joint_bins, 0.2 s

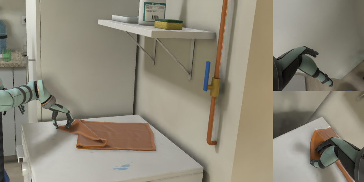R joints 13 64 -31 127 46 -78 80, 411 -290 863, 4 0 -100, 100 -2 4, 30, tips 13 18 104, 18 60 105, 3 61 105. L joints -35 15 -13 133 17 -65 30, 236 239 762, 0 0 -100, -100 0 0, 81, tips 13 10 103, 18 -89 104, 3 -89 105. Torso joints 280. Camera 156 -1658 1390, 39 89 -25, 92 -39 6

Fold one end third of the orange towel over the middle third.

129 128 128 126 129 131 126 69 128 132 128 128 123 128 128 125 128 128 128 128 128 128 128 128 255 128 128 128 128 128 128 128 128 128 128
